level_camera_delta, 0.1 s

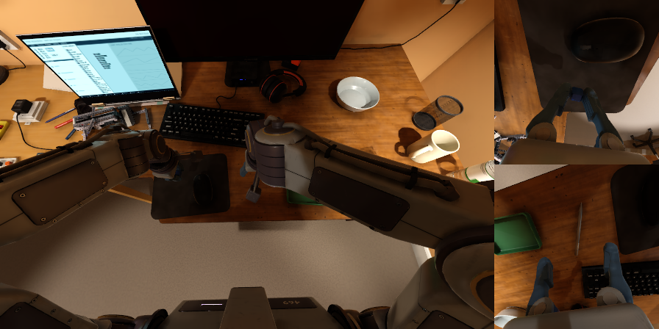R 33 437 151, 0 100 0, -100 0 -2, 72. L -208 493 165, 0 100 0, -11 0 -99, 15. Base. Camera 1312, 0 93 36, 100 0 0

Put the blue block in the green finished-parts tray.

R500500500 L500488500500500500496
